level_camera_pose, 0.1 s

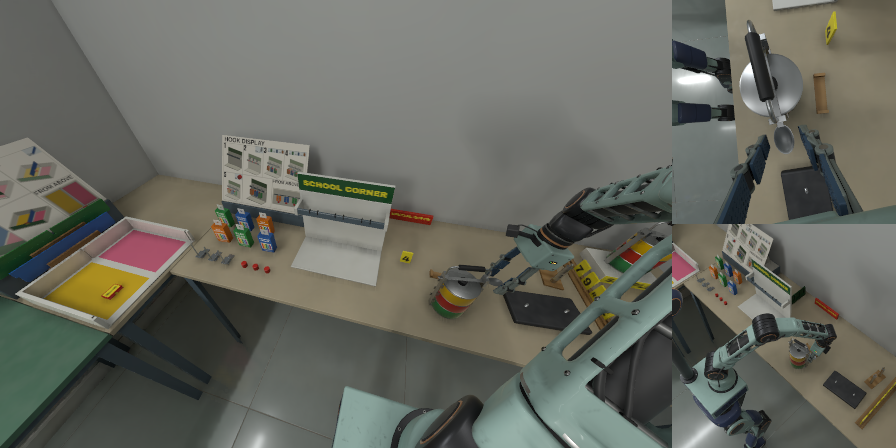R 474 569 365, -21 98 2, 9 0 100, 50. Base. Camera 740, 0 69 73, 100 0 0
R619642341479598502509500600050 B500500500

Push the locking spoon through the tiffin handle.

R619641341479598502509500600050
